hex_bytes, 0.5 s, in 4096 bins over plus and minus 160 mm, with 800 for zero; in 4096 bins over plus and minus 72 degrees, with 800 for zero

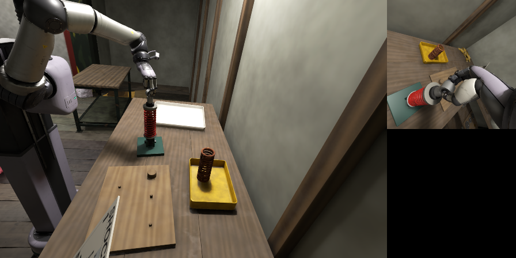R -146 262 709, 0 100 0, 56 0 -83, 15, tips 12 26 104, 20 54 106, 5 54 106, -8 35 47. Base. Camera 539, 6 50 86, 99 -12 0

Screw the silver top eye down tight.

8008018058057FE25463D80B73C80D8008EE7F98008BC8018017EE858800800800
